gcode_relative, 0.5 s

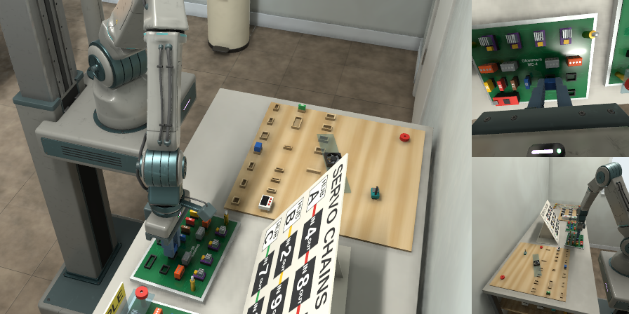R 314 -349 896, 0 0 -100, -6 -100 0, 18. Base. Camera 653 -1046 1835, -21 71 -67, 96 28 0

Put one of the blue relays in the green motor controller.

G91 G1 X1.6 Y-0.1 Z-3.9 A0.0 B0.0 C0.0 S0.0
